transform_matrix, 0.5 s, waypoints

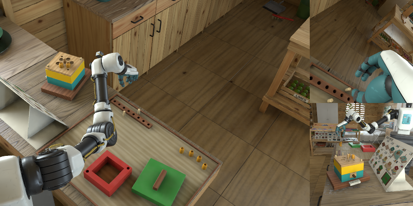R 520 -599 233, 0 0 -100, 46 -89 0, 24, tips 15 28 124, 24 66 125, 6 66 126, -10 40 66, -22 39 59. Base. Camera -531 -182 1288, 60 -34 -72, -40 -91 10
matrix: 0.886 0.464 -0.002 0.520 0.464 -0.886 -0.001 -0.599 -0.003 0.000 -1.000 0.233; gripper: 0.024; thumb: 0.015 0.028 0.124; index: 0.024 0.066 0.125; middle: 0.006 0.066 0.126; ring: -0.010 0.040 0.066; little: -0.022 0.039 0.059
base: 0.000 0.000 0.000

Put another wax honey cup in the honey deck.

matrix: 0.887 0.463 0.002 0.511 0.463 -0.887 0.001 -0.605 0.002 0.000 -1.000 0.234; little: -0.021 0.040 0.060
base: -0.053 -0.041 -0.217
